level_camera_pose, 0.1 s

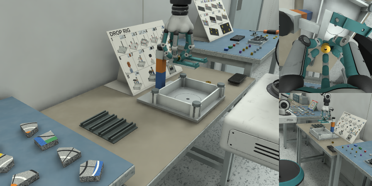R 144 266 918, 0 100 0, 29 0 -96, 35, tips 0 -25 147, 24 -8 146, 15 21 146, -15 21 147, -25 -8 147. Base. Camera 471, 0 42 91, 100 0 0
R536567479500600500529500404035t500500500i500500500m500500500r500500500l500500500 B500500500

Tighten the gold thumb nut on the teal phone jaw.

R536566480500600500528500404034t500502500i499501500m499499500r501498500l502501500
